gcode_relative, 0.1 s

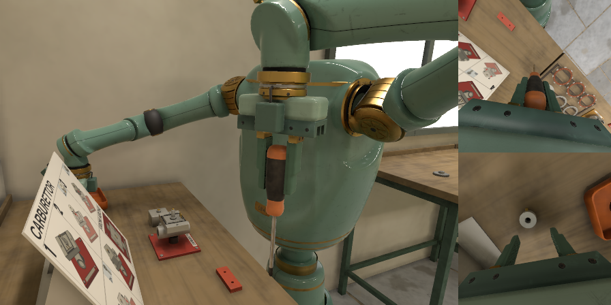R 525 -349 45, 0 0 -100, -38 -93 0, 62. L 369 264 302, 0 1 -100, -34 94 0, 29. Base. Camera 671 564 444, -57 -79 -23, -81 58 3

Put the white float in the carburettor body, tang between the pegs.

T1 G91 G1 X7.5 Y-0.8 Z-4.4 A-0.1 B-0.1 C-1.0 S62.3
T2 G91 G1 X0.0 Y0.0 Z0.0 A0.0 B0.0 C0.0 S0.0
